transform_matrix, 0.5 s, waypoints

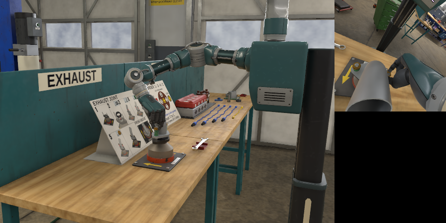R 498 -48 168, 3 -10 -100, -98 21 -5, 4, tips 15 34 124, 16 61 125, 7 45 63, -10 42 56, -22 42 51. Base. Camera -5 1110 491, 36 -91 -20, -93 -37 2
matrix: -0.214 -0.977 0.026 0.498 -0.973 0.210 -0.096 -0.048 0.088 -0.045 -0.995 0.168; gripper: 0.004; thumb: 0.015 0.034 0.124; index: 0.016 0.061 0.125; middle: 0.007 0.045 0.063; ring: -0.010 0.042 0.056; little: -0.022 0.042 0.051
base: 0.000 0.000 0.000

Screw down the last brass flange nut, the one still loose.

matrix: 0.532 -0.847 0.030 0.497 -0.841 -0.532 -0.098 -0.048 0.099 0.027 -0.995 0.168; gripper: 0.008; thumb: 0.015 0.030 0.124; index: 0.016 0.064 0.125; middle: 0.007 0.044 0.064; little: -0.022 0.041 0.051
